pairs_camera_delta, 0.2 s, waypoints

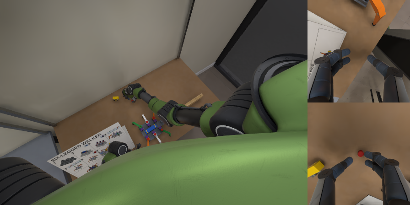R -193 -26 1051, 0 38 92, 95 30 -13, 27, tips 0 -23 146, 12 21 147, -12 22 147. L -123 357 816, -1 38 93, 82 54 -21, 40, tips 0 29 146, 12 -28 147, -12 -28 147. Base. Camera 1006, 0 -38 -93

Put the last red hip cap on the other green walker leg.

R: position x=+3 y=+1 z=+4 rotation rx=+0.2 ry=-0.1 rz=-0.2 grip=+1 thumb thumb_x=+0 thumb_y=+1 thumb_z=-1 index index_x=+0 index_y=+0 index_z=+0 middle middle_x=+0 middle_y=+0 middle_z=+0 | L: position x=-1 y=+1 z=-1 thumb thumb_x=+0 thumb_y=+0 thumb_z=+0 index index_x=+0 index_y=+0 index_z=+0 middle middle_x=+0 middle_y=+0 middle_z=+0 | base forward=+0 left=+1 turn_left=+0.0
